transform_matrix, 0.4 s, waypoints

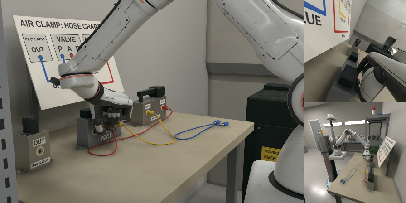R 650 -241 42, 12 -29 -95, -25 -93 26, 0, tips 21 50 153, 26 79 156, 9 64 89, -15 61 80, -31 59 72. Base. Camera 146 676 338, 35 -92 -19, -93 -36 0
matrix: 0.961 -0.252 0.117 0.650 -0.209 -0.933 -0.292 -0.241 0.183 0.256 -0.949 0.042; gripper: 0.000; thumb: 0.021 0.050 0.153; index: 0.026 0.079 0.156; middle: 0.009 0.064 0.089; ring: -0.015 0.061 0.080; little: -0.031 0.059 0.072
base: 0.000 0.000 0.000

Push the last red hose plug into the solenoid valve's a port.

matrix: 0.965 -0.236 0.111 0.645 -0.194 -0.936 -0.294 -0.238 0.173 0.262 -0.949 0.040; thumb: 0.024 0.058 0.151; index: 0.028 0.069 0.151; ring: -0.015 0.061 0.079; little: -0.030 0.059 0.072
base: -0.001 0.001 -0.001
